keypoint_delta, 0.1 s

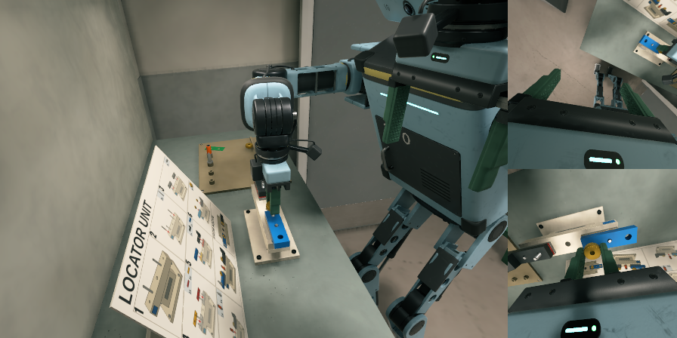R 20 409 530, -1 100 2, 17 2 -99, 29. L 194 168 300, 0 100 0, -36 0 93, 110. Base. Camera 1407, -3 51 86, 100 5 0

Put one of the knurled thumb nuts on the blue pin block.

R501504500504501472494500528 L500500500 B500500500
